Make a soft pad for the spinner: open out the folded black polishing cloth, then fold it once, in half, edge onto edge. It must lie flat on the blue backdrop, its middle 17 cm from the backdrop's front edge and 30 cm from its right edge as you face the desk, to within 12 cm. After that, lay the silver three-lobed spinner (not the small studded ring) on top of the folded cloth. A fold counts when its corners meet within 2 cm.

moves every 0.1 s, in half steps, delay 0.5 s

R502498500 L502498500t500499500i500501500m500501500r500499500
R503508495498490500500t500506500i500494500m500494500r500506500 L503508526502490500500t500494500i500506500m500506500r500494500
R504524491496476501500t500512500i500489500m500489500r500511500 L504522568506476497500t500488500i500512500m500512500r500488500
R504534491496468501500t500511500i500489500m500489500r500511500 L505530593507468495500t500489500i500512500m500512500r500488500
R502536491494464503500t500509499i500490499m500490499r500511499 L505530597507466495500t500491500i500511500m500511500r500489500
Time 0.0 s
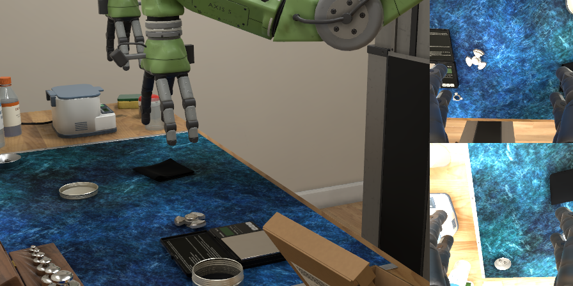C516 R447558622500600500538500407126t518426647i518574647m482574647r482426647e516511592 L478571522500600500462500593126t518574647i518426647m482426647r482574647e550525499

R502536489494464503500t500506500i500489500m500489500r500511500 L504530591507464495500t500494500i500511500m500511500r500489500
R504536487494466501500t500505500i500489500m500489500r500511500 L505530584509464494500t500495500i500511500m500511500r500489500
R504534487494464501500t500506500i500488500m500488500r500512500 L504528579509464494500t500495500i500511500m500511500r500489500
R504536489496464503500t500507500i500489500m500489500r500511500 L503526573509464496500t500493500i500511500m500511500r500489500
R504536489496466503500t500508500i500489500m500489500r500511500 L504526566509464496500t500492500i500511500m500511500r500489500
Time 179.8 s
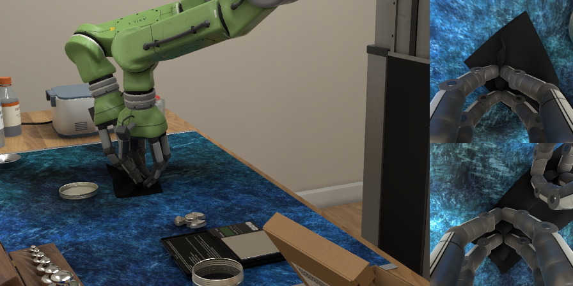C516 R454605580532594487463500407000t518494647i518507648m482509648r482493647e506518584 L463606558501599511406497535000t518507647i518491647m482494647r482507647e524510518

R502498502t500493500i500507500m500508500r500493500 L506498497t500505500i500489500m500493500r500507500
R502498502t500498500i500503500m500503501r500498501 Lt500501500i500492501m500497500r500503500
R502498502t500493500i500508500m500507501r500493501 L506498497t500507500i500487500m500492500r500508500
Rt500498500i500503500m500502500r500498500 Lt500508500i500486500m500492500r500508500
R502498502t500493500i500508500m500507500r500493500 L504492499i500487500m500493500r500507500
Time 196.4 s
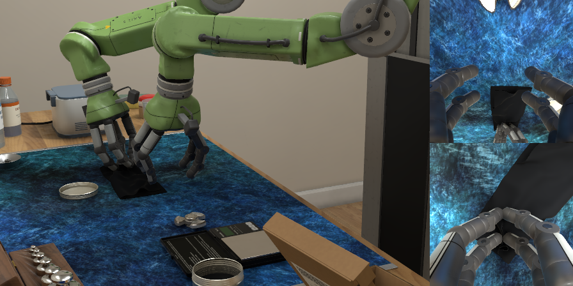C516 R449605579528595487457500410000t518496648i518508648m482510649r482494649e503518584 L477593530487597521409497458055t518536647i518464647m482464647r482536647e559527496

R505504503t500506496i500489495m500489495r500512494
R507502503t500504497i500492496m500491496r500508496
R507502505t500495499i500500498m500499498r500499498
R507502505t500498499i500498498m500496498r500501498
R505502505t500494499i500503499m500501498r500495498
R505500503t500498500i500501500m500499499r500498499
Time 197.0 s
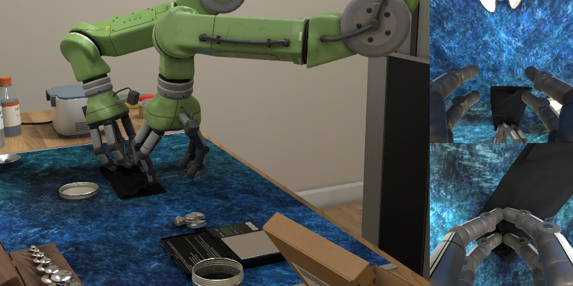C516 R449605579528595487457500410000t518497648i518508648m482510648r482494649e503518584 L477593530487597521409497458055t518536647i518464647m482464647r482536647e559527496

R505500503t500493500i500507500m500506499r500492499
R505498503t500497500i500503500m500504500r500496500
R505498503t500493500i500508500m500510500r500492500
R505498503t500498500i500503500m500504501r500498501
R505498503t500493500i500508500m500507501r500493501
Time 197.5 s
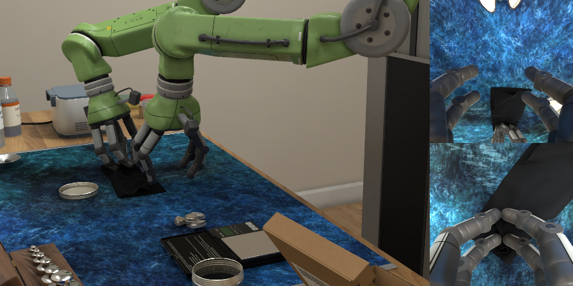C516 R450606580528595487457500410002t518491647i518509647m482509646r482491646e504518585 L477593530487597521409497458055t518536647i518464647m482464647r482536647e559527496

R505498503
Rt500495500r500494500
Rm500502500r500495500
R502500500r500496500
Rr500499500
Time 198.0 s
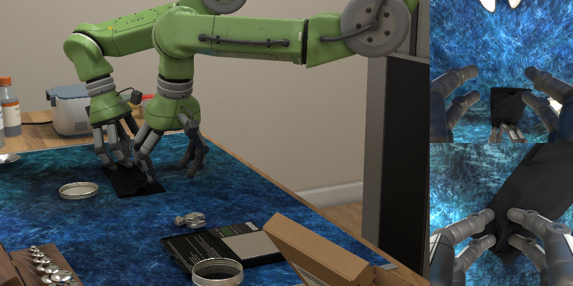C516 R450606582528595487457500410019t518482647i518517647m482518647r482483647e504518585 L477593530487597521409497458055t518536647i518464647m482464647r482536647e559527496

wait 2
R502490500
R502484500t500497500i500503500m500504500r500497500
R502482500500504500500t500495500i500505500m500506500r500495500
R502484500500510500500m500505500
R500484500500520500500e505496503
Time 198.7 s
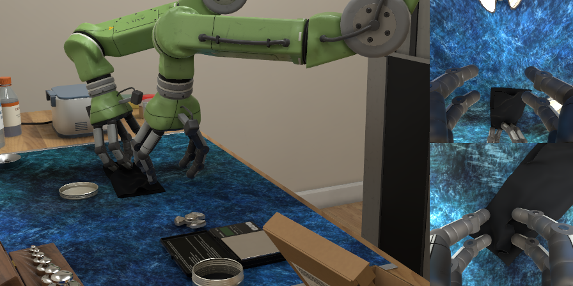C516 R450606582528595487457500410026t518479647i518521647m482520647r482479646e504518585 L477593530487597521409497458055t518536647i518464647m482464647r482536647e559527496

R502488500500528500500r500499500e507494505 Le500504500
R498488500500532500500
R496488501500534500500
R494488501500534500500
R498492500500530500500
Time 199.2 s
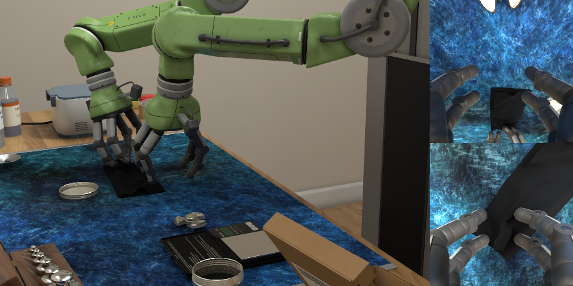C516 R450602582527595485452500412035t518474647i518525647m482526647r482474646e506518585 L477593530487597521409497458055t518536647i518464647m482464647r482536647e559527496

R498494500500518500500
hold
R502498500
hold
hold
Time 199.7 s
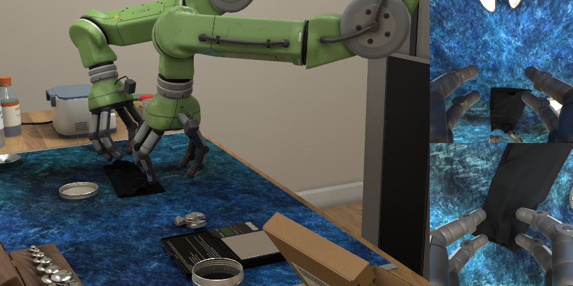C516 R449599582522595478428500431036t518474647i518526647m482526647r482474647e509518586 L477593530487597521409497458055t518536647i518464647m482464647r482536647e559527496

hold
R499500496500510502500t500502499i500498499m500497499r500502499
R497502494500518502500t500507498i500490497m500490497r500510497
R499504494500522500500t500502500i500498500m500497500r500502500
R499506496500520500500t500505498i500492498m500492498r500508498
R500508498500514500500t500499501i500502502m500502502r500498502
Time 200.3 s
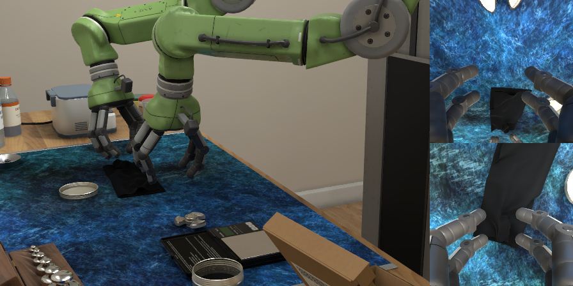C516 R448599582520595476424500435035t518474647i518526647m482526647r482474646e509518587 L477593530487597521409497458055t518536647i518464647m482464647r482536647e559527496

R502510500t500503499i500495499m500495499r500505499
R504514499500502500500t500499502i500503502m500503502r500497502
R504516499t500499501m500502501r500498501
R504514499
R502510500i500502500m500502500
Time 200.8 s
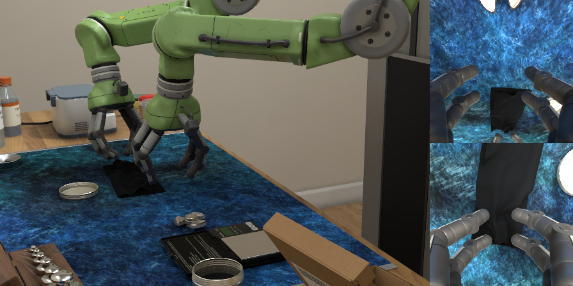C516 R447601581516595473414500449024t518479646i518520646m482520646r482480646e510519587 L477593530487597521409497458055t518536647i518464647m482464647r482536647e559527496

R502508500
R502508500
hold
hold
hold
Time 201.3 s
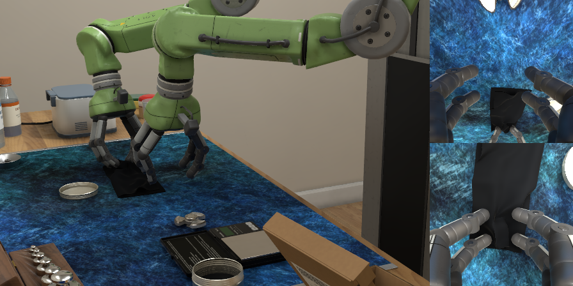C516 R447605581516595473414500449027t518478647i518521647m482521647r482479647e509520587 L477593530487597521409497458055t518536647i518464647m482464647r482536647e559527496

Rt500498500i500502500m500503500r500497500
Rm500504500
Rt500498500r500496500
Rm500504501
Rt500497500i500503500m500506501r500494501
Rm500506501r500494501
Rm500506501r500494501
Rm500505501r500495501
Rt500498500i500503500m500507501r500493501
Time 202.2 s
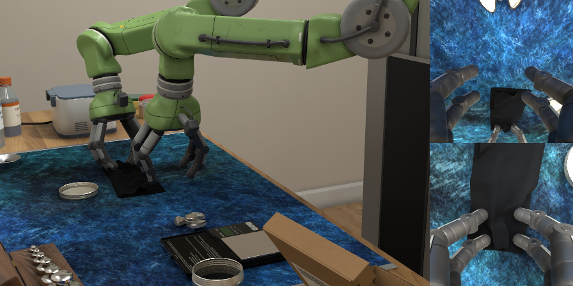C516 R447606581516595473414500449033t518475647i518524647m482524646r482476646e509520587 L477593530487597521409497458055t518536647i518464647m482464647r482536647e559527496

Ri500502500m500507501r500493501
Rt500497500i500503500m500507501r500492501
R502500498t500497500i500503500m500507500r500492501
Rm500506500r500492501
hold
Rt500497500i500503500m500500499r500493501
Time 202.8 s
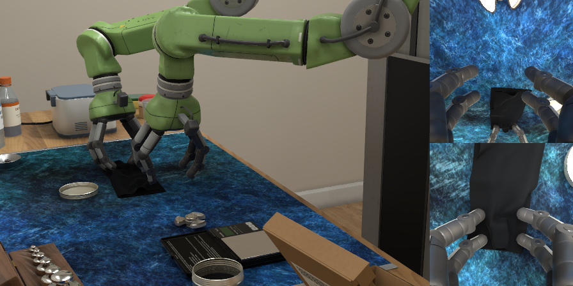C516 R447606581516595473414500449040t518472647i518528647m482529647r482472646e509520587 L477593530487597521409497458055t518536647i518464647m482464647r482536647e559527496

Rm500498500
Rt500496500i500504500m500499500r500493500
hold
Rt500497500i500503500m500502500r500494500
Rt500497500i500504500m500503500r500494500
Ri500503500
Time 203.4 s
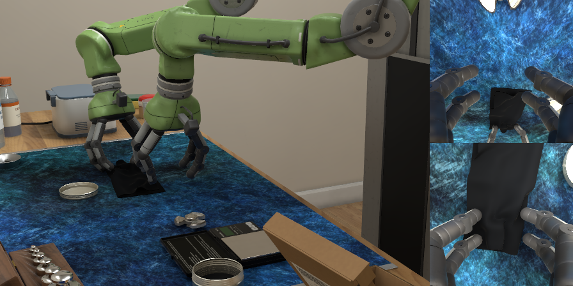C516 R447606581516595473414501449049t518467647i518533647m482535647r482464647e509520587 L477593530487597521409497458055t518536647i518464647m482464647r482536647e559527496

hold
Rt500497500i500503500m500504500r500496500
R502500500
Rm500504500r500498501
Rm500503500
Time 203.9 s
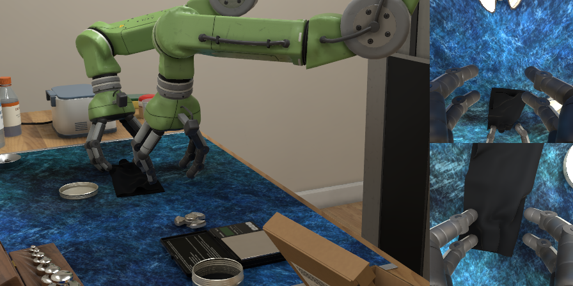C516 R447606581516595473414501449058t518463647i518537647m482537647r482458646e509520587 L477593530487597521409497458055t518536647i518464647m482464647r482536647e559527496

Rr500500501
Rm500501500r500501500
Rm500499500
Rr500502500
hold
R502498498r500503500
R502492498m500499500
R502486500t500503500i500497500m500497500
R502480500t500502500r500502500
R504480499t500507499i500489499m500490499r500510499
R507480503t500501500i500498500m500498500r500502500
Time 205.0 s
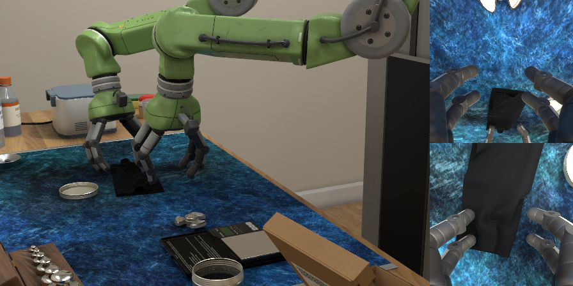C516 R447606581516595473414501449063t518460647i518539647m482541647r482457647e509520587 L477593530487597521409497458055t518536647i518464647m482464647r482536647e559527496

R510480508i500501500r500501500
R514480512
R514480512
R509488506
Ri500501500
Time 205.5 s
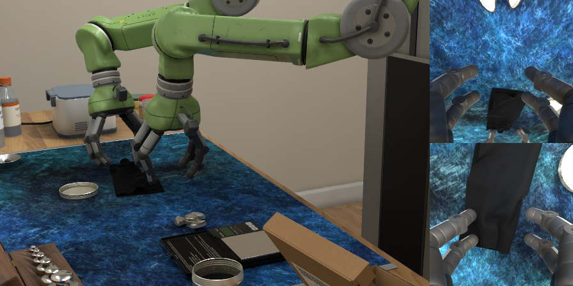C516 R447601581516595473414500449051t518465646i518533646m482534646r482465646e511519587 L477593530487597521409497458055t518536647i518464647m482464647r482536647e559527496

hold
hold
R506498497t500503500i500497500m500497500r500503500
R508500497500502500500t500508500i500491500m500492500r500508500
R507500495t500512500i500488500m500488500r500512500
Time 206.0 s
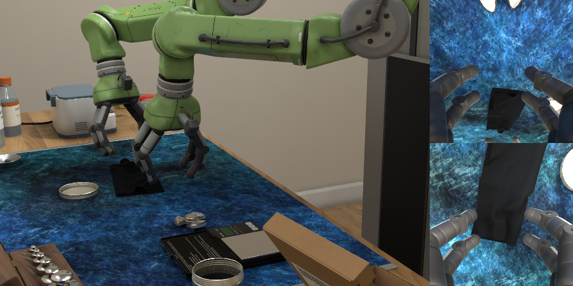C516 R450598584516595473414500449057t518463647i518536647m482536647r482463646e513519587 L477593530487597521409497458055t518536647i518464647m482464647r482536647e559527496

R507500495t500508500i500492500m500492500r500508500
R506502497t500505499i500493499m500493499r500507499
R506502497t500502500i500498500m500498500r500501500
R504502497500502502500t500502499i500497499m500497499r500503499
R504504497t500508498i500489497m500489497r500511497
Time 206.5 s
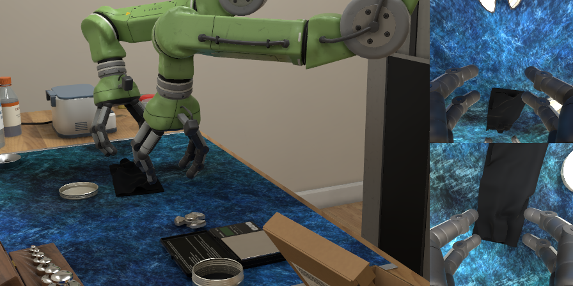C516 R450598583516595473413501450043t518471647i518530647m482530647r482470646e514519587 L477593530487597521409497458055t518536647i518464647m482464647r482536647e559527496

R506506497t500501500i500499500m500499500r500501500
R504508499t500505499i500492498m500492498r500508498
R502514500t500497501i500504502m500504502r500496502
R502520500t500498501
R502518498i500505502
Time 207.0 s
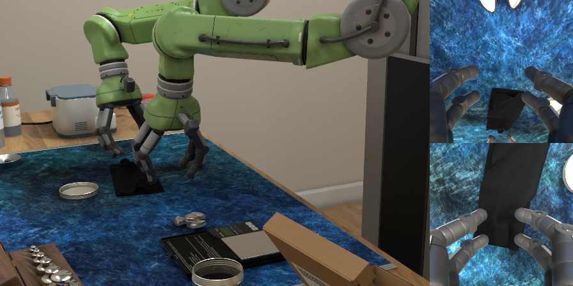C516 R451599582515595473413500451031t518476646i518524646m482524646r482476646e515520586 L477593530487597521409497458055t518536647i518464647m482464647r482536647e559527496

R502516500
R502512500
R504510499
hold
R502502500
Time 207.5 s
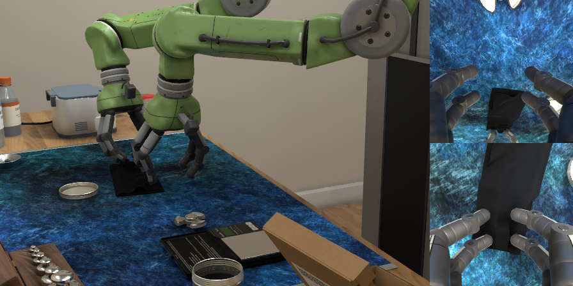C516 R451603582515595473413500451027t518478646i518521646m482521646r482478646e514521586 L477593530487597521409497458055t518536647i518464647m482464647r482536647e559527496

Rm500501500
hold
Rt500498500i500502500m500503500r500498501
R504500501m500504500r500497501
R506500501t500497500i500503500m500505501r500496501
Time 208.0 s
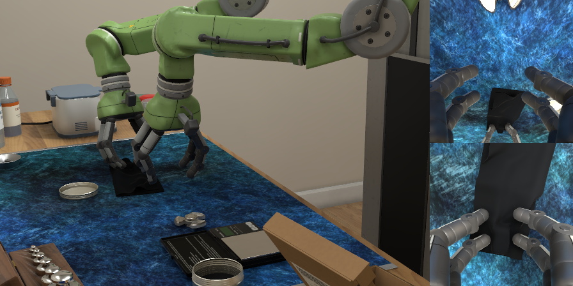C516 R451606582515595473413500451029t518477646i518523647m482522646r482477646e514521587 L477593530487597521409497458055t518536647i518464647m482464647r482536647e559527496

R506502501t500497500i500503500m500505501r500494501
R506502501i500503500m500505501r500493501
R509500502t500497500i500503500m500507500r500491501
R509500502r500491501
R506502501t500497500i500503500m500507500r500490501
R506502501i500503500m500506500r500490501
R508502501t500497500i500504500m500506500r500489501
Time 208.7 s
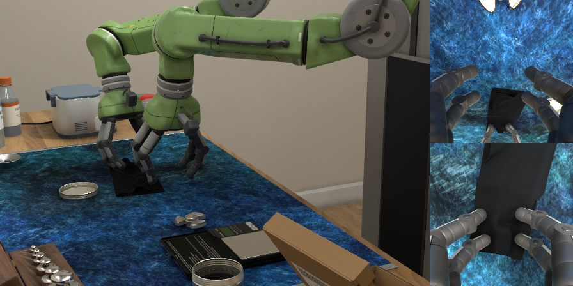C516 R452606582515595473413500451037t518473647i518526647m482526647r482476646e514521587 L477593530487597521409497458055t518536647i518464647m482464647r482536647e559527496

R509502502t500497500m500502500r500489501
R509502502t500496500i500504500r500490500
R508502501m500498500
hold
Ri500501500
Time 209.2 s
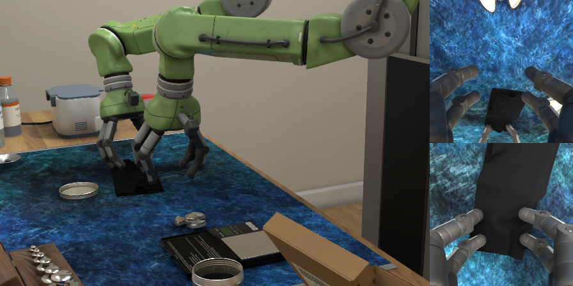C516 R453606583515595473413500451045t518470647i518530647m482535646r482468646e515521587 L477593530487597521409497458055t518536647i518464647m482464647r482536647e559527496

Rr500498501
Rr500500501
hold
Rr500501501
R504500499r500502501
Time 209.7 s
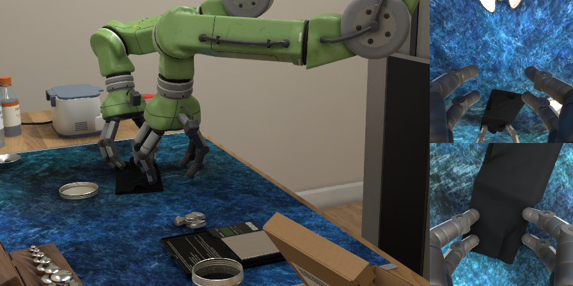C516 R453606584515595473413500451052t518466647i518534647m482534646r482461646e516521587 L477593530487597521409497458055t518536647i518464647m482464647r482536647e559527496

R504494499r500503501
R504486499t500497500i500504500m500504500r500499501
R502480500t500493500i500507500m500507500r500495500
R502478502r500496499
R505478505
R508476509
R508474513
R509478515
R504486509
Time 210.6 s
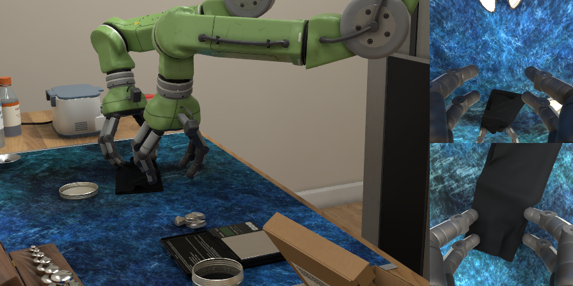C516 R454603584515595473413500451061t518461647i518538647m482538647r482460647e517521586 L477593530487597521409497458055t518536647i518464647m482464647r482536647e559527496

R505496503
hold
hold
R484502489 L507502484500490500500
R468508479 L513504471500482500500
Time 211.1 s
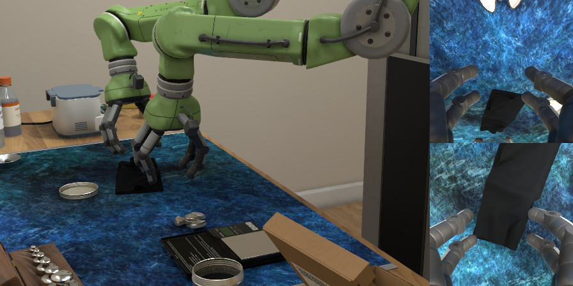C516 R455597587515595473413500451065t518459647i518541647m482541646r482459646e519520587 L477593530487597521409497458055t518536647i518464647m482464647r482536647e559527496

R466510480 L516506467502478500500
R472510483 L517504468502476500500
R484512489 L517506468500476500500
R493514495 L515504469500478502500
R500516498 L515504471502478500500
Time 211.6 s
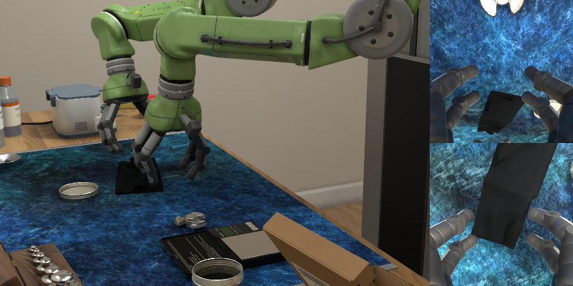C516 R452598585515595473413500451065t518459647i518541647m482541646r482459646e515520587 L478594527486597520412497452055t518536647i518464647m482464647r482536647e561528495

R502518500 L515504473502478500500
R502516500 L512504477500478500500
R502514500 L510504478500478500500
R502508500 L509504480500478500500
R502504500 L511504482502478500500
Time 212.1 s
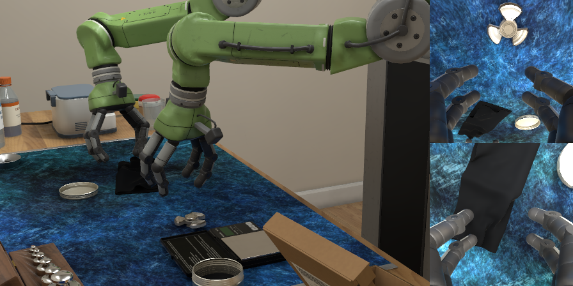C516 R447602582516595473413500451065t518459647i518541647m482541646r482459646e510520587 L481595519482597518425498434055t518536647i518464647m482464647r482536647e568529492

L510502486502478500500
L508500488500478500500
L505500493500476500500
R502498500 L503500495502478500500
R502488500 L504500497500488500500
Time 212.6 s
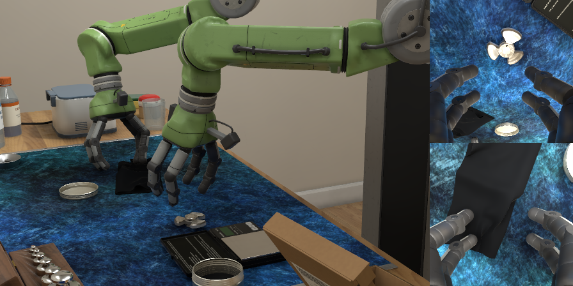C516 R447606582515595473413500451065t518459647i518541647m482541646r482459646e509520587 L484597513479597515440499420055t518536647i518464647m482464647r482536647e573529491

R502478500
R502468500
R502464502
R499464508504500501500
R499468516507498503500
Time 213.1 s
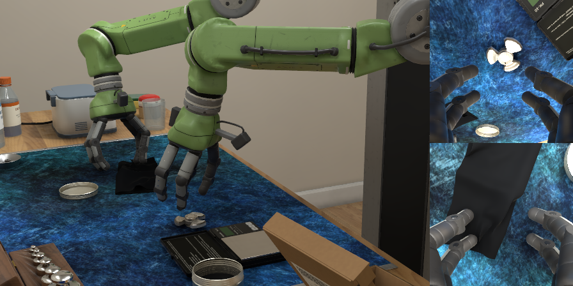C516 R447605582515595473413500451065t518459647i518541647m482541646r482459646e510520587 L484597511477597511456500410055t518536647i518464647m482464647r482536647e575529491

R496470531507496503500
R495472548507496505500
R491472563509496504500
R489472573509496504500
R487472584509496504500
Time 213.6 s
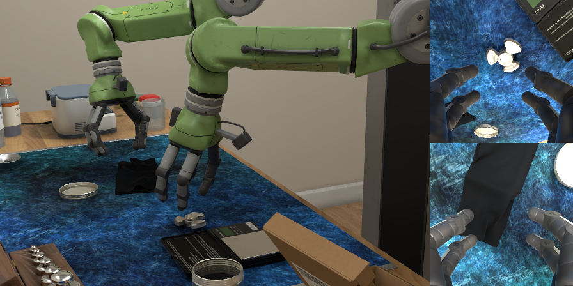C516 R447596584514596476413500450065t518459647i518541647m482541646r482459646e512519587 L485597511477597511456500410055t518536647i518464647m482464647r482536647e575529491

R487476586509496504500
R494484556
hold
hold
hold
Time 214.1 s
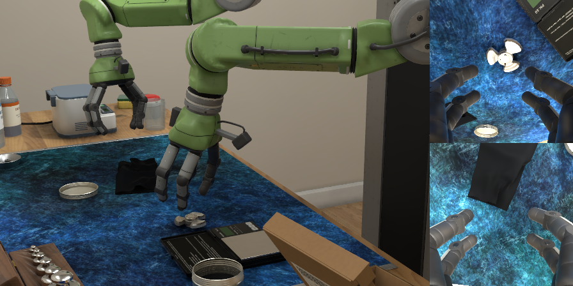C516 R444589602510598483415499447065t518459647i518541647m482541646r482459646e510517591 L485597511477597511456500410055t518536647i518464647m482464647r482536647e575529491

hold
L502510502
L503522504
L503526504500498500500
L502524502
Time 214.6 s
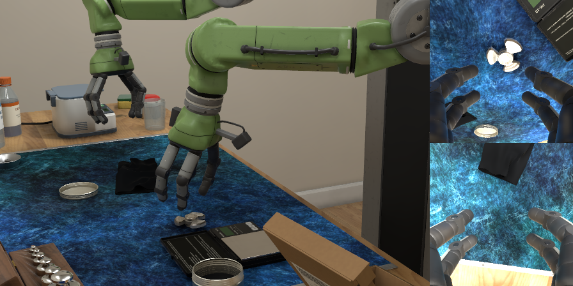C516 R443587610509598485416500446065t518459647i518541647m482541646r482459646e509516593 L485597511477597511456500410055t518536647i518464647m482464647r482536647e575529491

R502498500 L502520500
L502518500
L502516500
L504514497
hold
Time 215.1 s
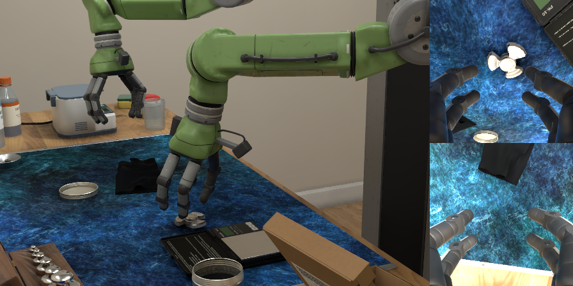C516 R442587610509598485416500446065t518459647i518541647m482541646r482459646e509516593 L485603512477597511457500410055t518536647i518464647m482464647r482536647e574529491

L502502500
L502500500
Lt500494500i500506500m500506500r500494500
Lt500488500i500511500m500511500r500489500
Lt500488500i500512500m500512500r500488500
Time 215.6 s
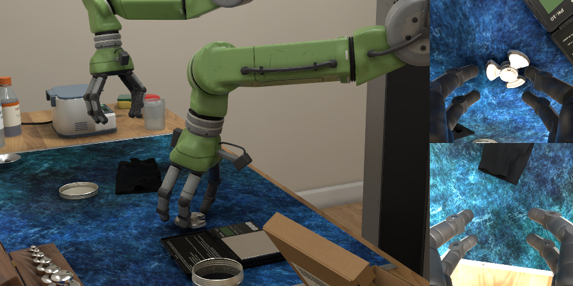C516 R442587610509598485416500446065t518459647i518541647m482541646r482459646e509516593 L485606512477597511457500410055t518536647i518464647m482464647r482536647e574529491

Lt500488500i500512500m500513500r500487500
Lt500498499i500502499m500502499r500498499
Lt500494497i500509497m500506497r500494497
Lt500489495i500517494m500512495r500488495
Lt500486495i500521493m500515494r500485494
Lt500487496i500519495m500510497r500490497
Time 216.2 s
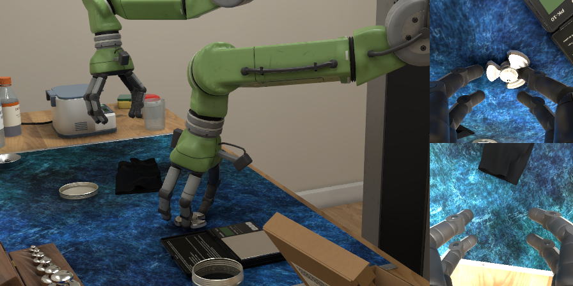C516 R442587610509598485416500446065t518459647i518541647m482541646r482459646e508516593 L485606512477597511457500410037t518526647i518472647m482475647r482526647e574529491

Lt500491498i500513497m500498501r500502501
L502494500t500493498i500510498m500493503r500507503
L502488500
L500478500
L500472502
